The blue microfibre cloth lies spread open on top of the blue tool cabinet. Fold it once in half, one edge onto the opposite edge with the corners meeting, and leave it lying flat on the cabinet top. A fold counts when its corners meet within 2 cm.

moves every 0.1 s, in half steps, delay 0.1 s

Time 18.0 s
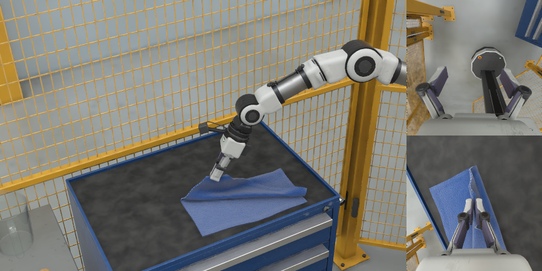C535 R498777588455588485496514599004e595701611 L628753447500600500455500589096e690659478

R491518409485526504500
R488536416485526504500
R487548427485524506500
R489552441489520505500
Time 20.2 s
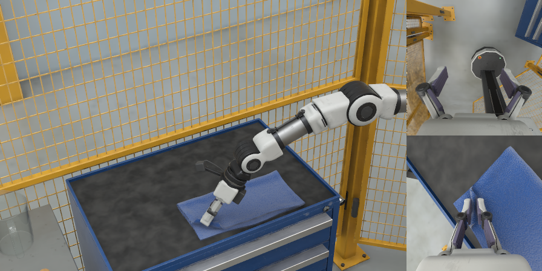C535 R491792562448584486521529594010e592720590 L628753447500600500455500589096e690659478

hold
hold
R504492501500500500503
R507476502
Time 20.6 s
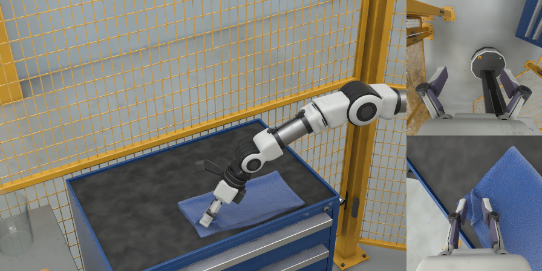C535 R491792562448584486521529593029e592720590 L628753447500600500455500589096e690659478

R514450505500500500511
R525422508
R536418509498502494518
R542438512498506486500
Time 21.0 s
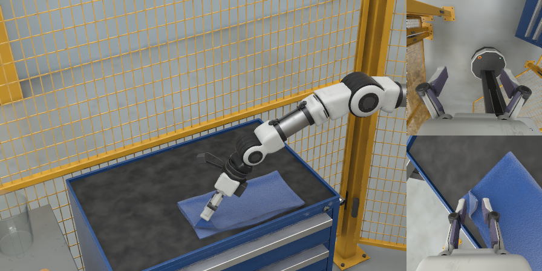C535 R493784563447584486521529593030e594711592 L628753447500600500455500589096e690659478

R544466511498512476520
R542482512498516469500
R545486513497518466507
R552484515497516466500
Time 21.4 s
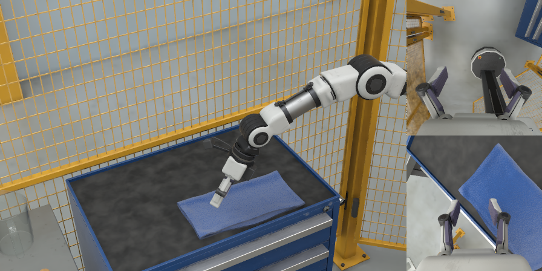C535 R501775565458590487531527591056e597703593 L629753447500600500455500589096e690659478

R558482518498516468508
R560480517498516468500
R562482517497518466508
R560482517497518466500
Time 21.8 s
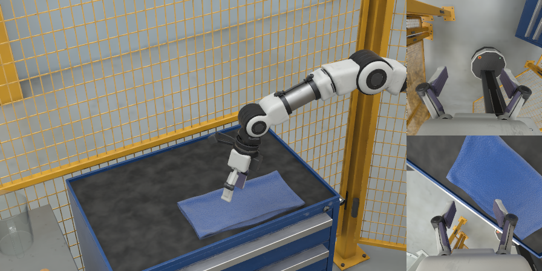C535 R511772568477597489546521586072e598699595 L628753447500600500455500589096e690659478

R560484517497516466507
R560482517499516465500
R558482516498516468506
R551484513498514469500
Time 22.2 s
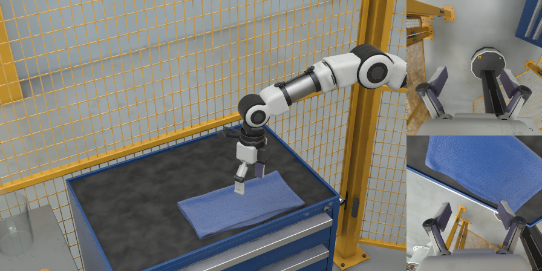C535 R522769571497599488559511580087e598697598 L628753447500600500455500589096e690659478

R542488512498512476503
R536490509499510480500
R524492506498506486500
hold
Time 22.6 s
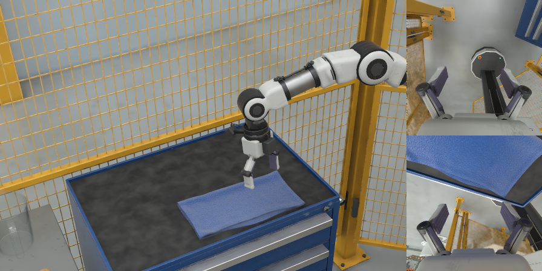C535 R529767573511598487566503575096e598696600 L628753447500600500455500589096e690659478

R506498500
hold
hold
hold
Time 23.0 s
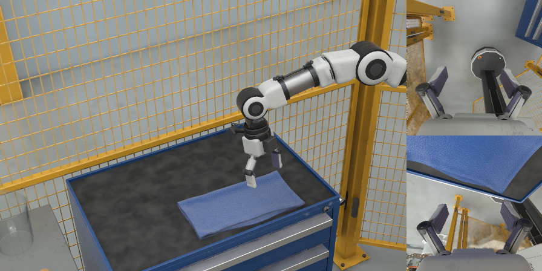C535 R531766573516598486567500574096e598696600 L628753447500600500455500589096e690659478

hold
hold
hold
hold
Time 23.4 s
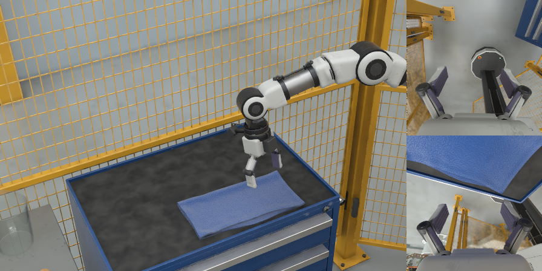C535 R531766573516598486567500574096e598696600 L628753447500600500455500589096e690659478

hold
hold
hold
hold
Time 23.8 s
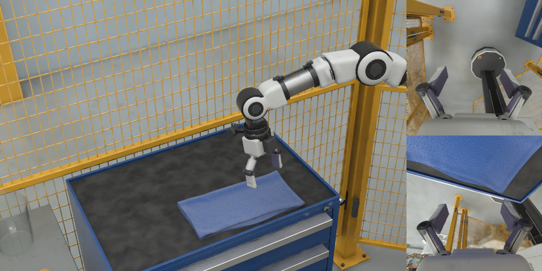C535 R531766573516598486567500574096e598696600 L628753447500600500455500589096e690659478

done
